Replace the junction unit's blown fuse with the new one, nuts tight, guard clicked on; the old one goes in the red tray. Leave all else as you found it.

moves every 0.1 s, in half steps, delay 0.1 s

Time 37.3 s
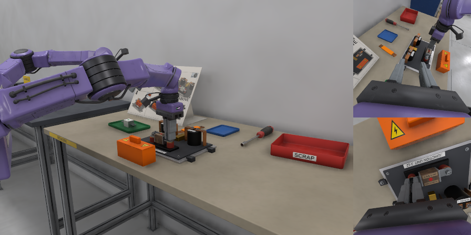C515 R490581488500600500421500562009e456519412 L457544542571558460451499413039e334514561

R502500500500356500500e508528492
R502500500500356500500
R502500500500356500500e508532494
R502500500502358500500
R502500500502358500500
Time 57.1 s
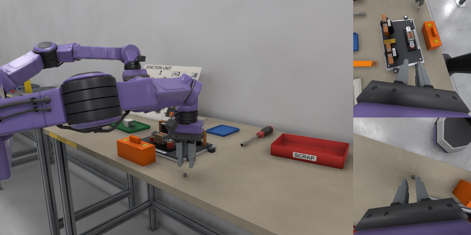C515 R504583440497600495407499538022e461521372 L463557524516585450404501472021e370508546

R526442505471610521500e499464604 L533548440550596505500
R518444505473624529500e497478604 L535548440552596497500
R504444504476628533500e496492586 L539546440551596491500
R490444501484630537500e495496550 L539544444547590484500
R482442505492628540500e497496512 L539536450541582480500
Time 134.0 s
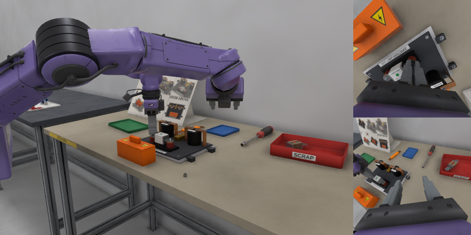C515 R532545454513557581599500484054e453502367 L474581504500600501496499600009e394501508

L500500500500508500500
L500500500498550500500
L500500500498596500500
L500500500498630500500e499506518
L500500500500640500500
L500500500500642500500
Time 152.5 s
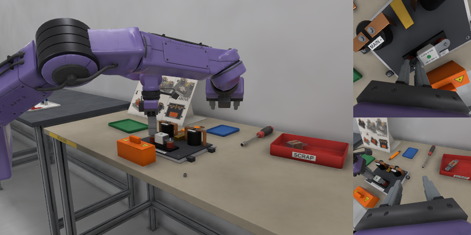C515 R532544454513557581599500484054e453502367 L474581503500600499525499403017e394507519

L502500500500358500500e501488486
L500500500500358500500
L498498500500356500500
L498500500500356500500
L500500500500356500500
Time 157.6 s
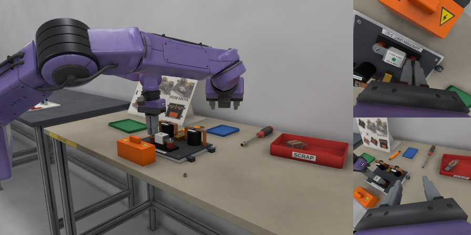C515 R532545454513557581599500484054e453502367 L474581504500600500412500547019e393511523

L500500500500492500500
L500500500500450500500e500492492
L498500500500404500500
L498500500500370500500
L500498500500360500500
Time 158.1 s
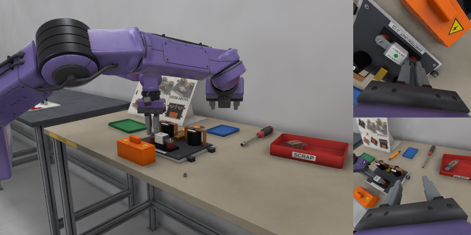C515 R532545454513557581599500484054e453502367 L474581503500600500400500503017e393510522

L500500500500356500500
L500500500500356500500
L500500500500356500500
L500500500500356500500e501490490
L500500500500356500500
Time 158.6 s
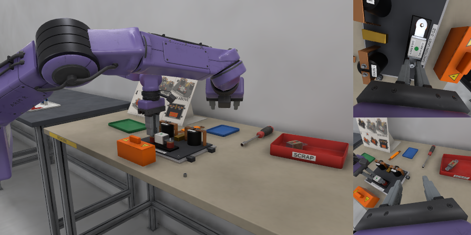C515 R532545454513557581599500484054e453502367 L474582504500600500451500413017e394509520

L500500500500356500500
L500498500500356500500
L500498500500358500500
L500500500500358500500e499488488
L500502500500356500500
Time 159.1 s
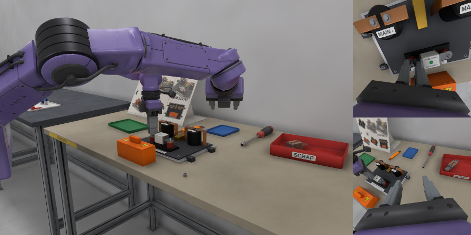C515 R532545454513557581599500484054e453502367 L474581503500600499554500416017e394507519

L500500500502356500500
L500498500500356500500
L500498500500356500500
L500500502500356500500
L500500500500356500500e501486480
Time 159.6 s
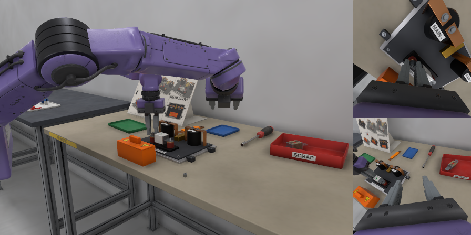C515 R532544454513557581599500484054e453502367 L474581503500600500600500510017e394505516

L500500500500358500500
L500498500500358500500
L498500500500356500500
L498500500500356500500
L500500500500364500500
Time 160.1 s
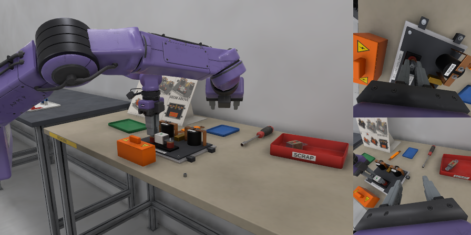C515 R532545454513557581599500484054e453502367 L474582504500600500537500593017e394503512

L500500500500406500500
L500498500500452500500
hold
hold
hold
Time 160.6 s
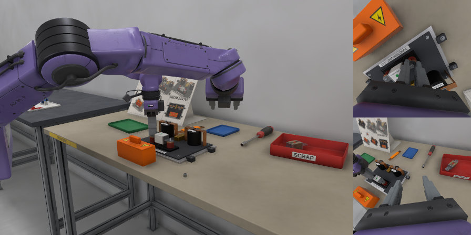C515 R532545454513557581599500484054e453502367 L474581503500600500496500600017e394502510

L500500500500500500483
hold
hold
hold
L500500500500526500500
L500500500500572500500
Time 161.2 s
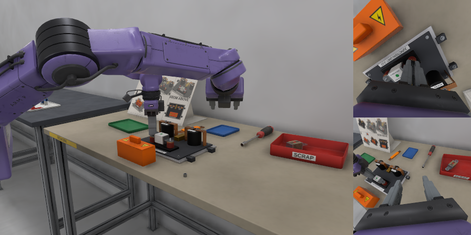C515 R532545454513557581599500484054e453502367 L474581504500600500499500600009e394502510

L500500500500616500500e499506512
L500500500500638500500
L500500500500642500500
L500500500500644500500
L500500500500644500500
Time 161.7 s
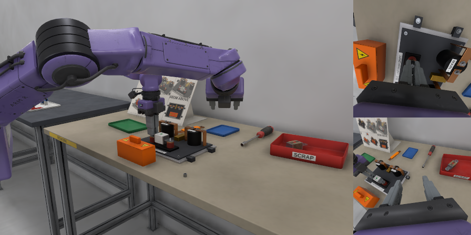C515 R532545454513557581599500484054e453502367 L474581504500600500588500548009e394504514

L500500500500644500500
L500500500500642500500
L500500500500642500500e501508510
L500500500500644500500
L500500500500644500500
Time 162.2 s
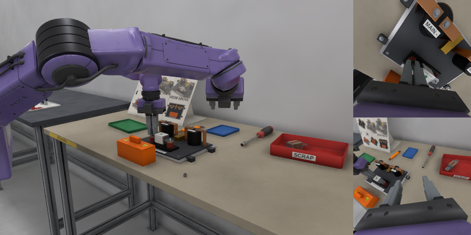C515 R532545454513557581599500484054e453502367 L474581504500600500589500454009e393506517

L500500500500644500500
L500500500500644500500
L498500500500644500500
L498500500500644500500e502506506
L498500500500642502500
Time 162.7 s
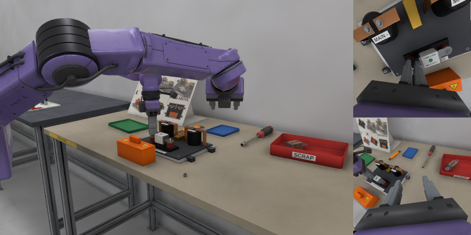C515 R532545454513557581599500484054e453502367 L474582504500600500500500400009e393508520

L498500500500642502500
L498500500500642502500
L498500500498644500500
L498500500498644500500
L500500500498644500500
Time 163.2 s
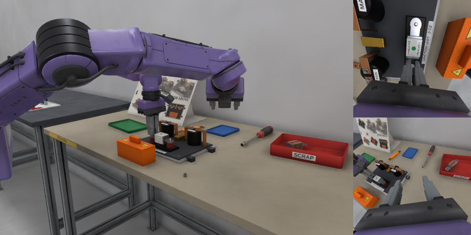C515 R532545454513557581599500484054e453502367 L474582504500600500411500454009e393510522

L500500500500644500500e502502500
L500500500500644500500
L500500500500644500500
L500500500500644500500
L500500500500618500500
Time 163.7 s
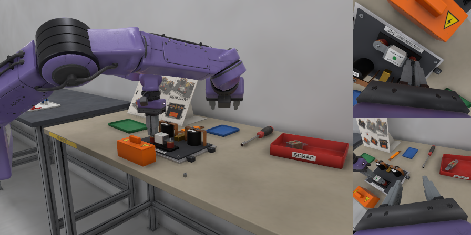C515 R532545454513557581599500484054e453502367 L474582504500600500425500566009e394511522

L500500500500570500500
L500500500500528500500
hold
hold
hold
R494504500498488500468 L500500500500500500513
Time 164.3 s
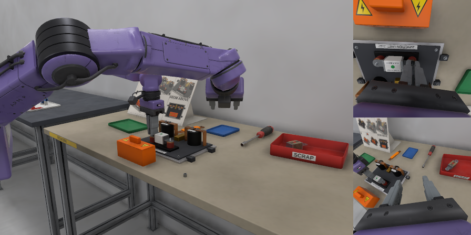C515 R532545454513557581599500484054e453502367 L474582504500600500439500579009e394512523

R484508497494474500500
R462518494488448499500 L500494500
R439526487482424497500 L500484500
R411534477476400495500 L498468502500498500500
R392536464474386491500 L496454504498492502500
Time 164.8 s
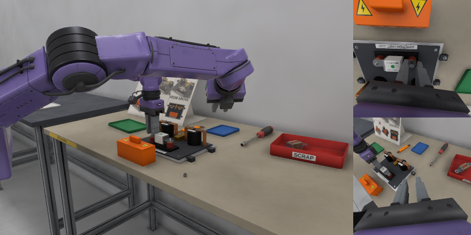C515 R525548453488563576599499517022e458508375 L474580504500600500439500579022e393511523

R384538456475378487500 L489444513492478508500
R390538452477376483500 L479442525485460513500
R410540453481376479500 L470446539475438519500
R434540457485376475500e505512554 L463450550467420522500
R462538462489376473500 L463454556459408522500
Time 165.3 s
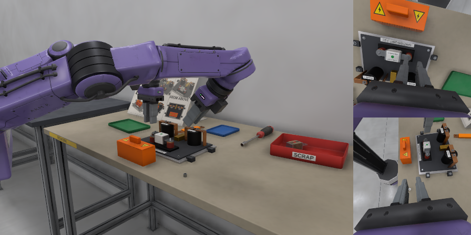C515 R503556444446578531548498588022e460512387 L470569508493599489420501560022e390508526

R483538471493374472500 L463456558455404518500e446498573
R507538482499376472500 L465454558453404512500e425500588
R522538493505376472500 L469452561452404504500e405500597
R536538504511376475500 L471452561452404496500
R539536512515376477500e508526500 L475452563452402490500
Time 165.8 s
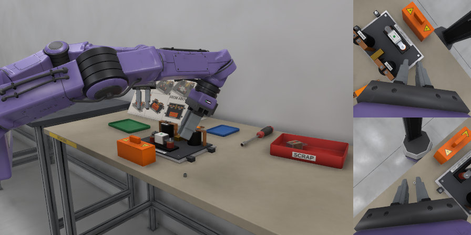C515 R502565439459590483458498591022e460515396 L463559521506588454400502491022e373508545

R531536514519376479500e514530469 L477452567455402482500
R519536511525378483500e517534437 L478450569457404478500
R504536508529376487500e515538411 L481452567463410474500
R492534504530378492500e513546405 L483456559469422474500
R480534501530378498500e507552404 L488468545479440479500
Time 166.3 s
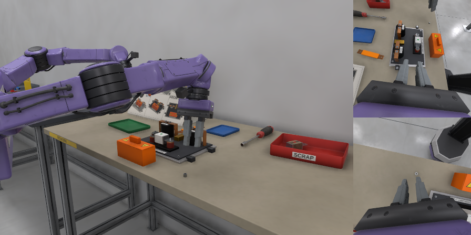C515 R507573442496598478400498509022e463523383 L458547537559565451436501423022e342514560

R476534501530380504500e502558414 L492478532487460483500
R474532501526386507500e499558432 L497488518494478492500
R476528501522400509500
R478522499516424509500
R484514499510448508500
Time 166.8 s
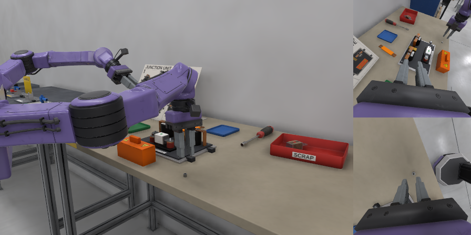C515 R502579442503600496421500438022e463534369 L457544541571557460451500413022e334515562

R492508500506472504500
R496504502502488502500
hold
hold
hold
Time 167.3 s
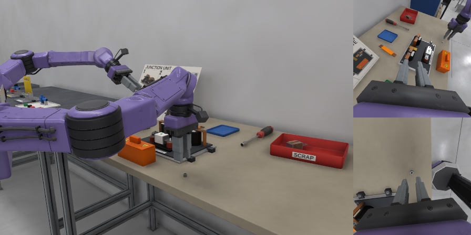C515 R500581442500600500434500425022e462535367 L457545542571558460451500413022e334515562

R502510498500500500495
R504522494500498500500
R508540490
R511552489500496502500e498530496
R508552492
